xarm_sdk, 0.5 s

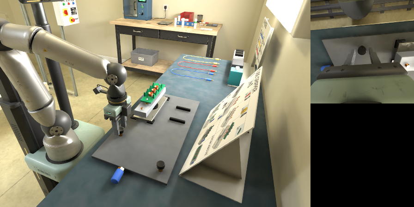R 330 44 49, 0 0 -100, 0 100 0, 42. Camera 662 -438 529, -31 78 -54, 92 38 2
arm.set_servo_cartesian([329.9, 43.9, 48.8, -179.9, 0.1, -180.0])
arm.set_gripper_position(321)

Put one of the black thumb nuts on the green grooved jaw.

arm.set_servo_cartesian([329.5, 44.0, 46.7, -179.9, 0.1, -180.0])
arm.set_gripper_position(105)
